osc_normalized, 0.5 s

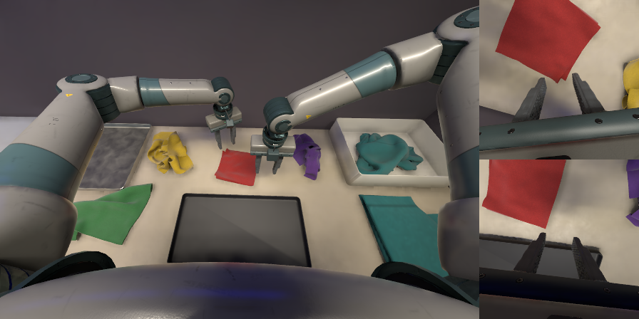R 460 -86 129, 0 0 -100, -2 -100 0, 52. L 617 75 88, 0 0 -100, -48 88 0, 52. Base. Camera 128 1 677, 56 2 -83, 3 -100 0

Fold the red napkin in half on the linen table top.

[-0.039, 0.394, -0.030, -0.003, -0.010, -0.482, 0.35, 0.046, 0.109, -0.037, 0.000, 0.003, -0.484, 0.59, 0.000, 0.000, 0.000]
